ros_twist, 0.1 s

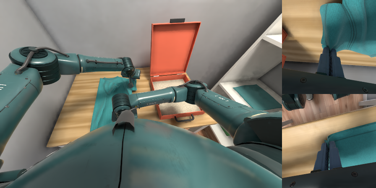R 288 39 32, 0 0 -100, 0 100 0, 5. L 598 -22 66, 47 -15 -87, 30 95 0, 3. Base. Camera 103 -10 533, 60 -8 -80, -13 -99 0

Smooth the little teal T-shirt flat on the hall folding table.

right_twist: {linear: {x: -0.001, y: 0.029, z: 0.034}, angular: {x: -0.09, y: 0.01, z: 0.00}}
right_gripper: {position: 0.006}
left_twist: {linear: {x: -0.001, y: 0.083, z: 0.096}, angular: {x: -0.03, y: -0.10, z: 0.26}}
left_gripper: {position: 0.002}
cmd_vel: {linear: {x: 0.000, y: 0.000}, angular: {z: 0.00}}
